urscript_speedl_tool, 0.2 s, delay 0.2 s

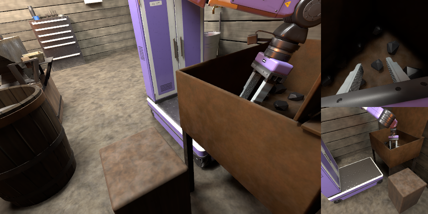R 246 291 457, -37 93 3, 9 0 100, 57. Camera 406, -7 51 85, 99 13 0

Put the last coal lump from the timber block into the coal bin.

speedl(in_tool([0.095, -0.005, -0.214, 0.00, 0.00, 0.00]), a=5)
rq_move(122)
